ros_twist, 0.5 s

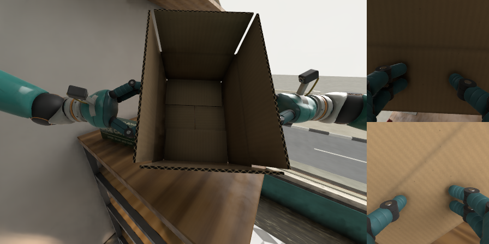R 498 -84 175, -13 99 0, 97 13 20, 57, tips 0 -38 146, 12 35 146, -12 37 146. L 467 123 175, 15 -99 1, -61 -10 -78, 56, tips 0 37 145, 12 -36 146, -12 -36 147. Base. Head 8 24. Camera 200 13 264, 91 13 -41, 14 -99 0

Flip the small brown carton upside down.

right_twist: {linear: {x: -0.004, y: -0.003, z: -0.055}, angular: {x: -0.09, y: 0.66, z: -0.01}}
right_gripper: {position: 0.055}
right_thumb: {thumb_x: 0.000, thumb_y: 0.000, thumb_z: 0.000}
right_index: {index_x: 0.000, index_y: 0.002, index_z: 0.000}
right_middle: {middle_x: 0.000, middle_y: -0.002, middle_z: 0.001}
left_twist: {linear: {x: -0.006, y: -0.002, z: -0.053}, angular: {x: -0.08, y: 0.66, z: 0.00}}
left_gripper: {position: 0.054}
left_thumb: {thumb_x: 0.000, thumb_y: -0.002, thumb_z: 0.002}
left_index: {index_x: 0.000, index_y: 0.000, index_z: 0.000}
left_middle: {middle_x: 0.000, middle_y: -0.001, middle_z: -0.002}
cmd_vel: {linear: {x: 0.000, y: 0.000}, angular: {z: 0.000}}
head: {pan: 0.00, tilt: 0.00}
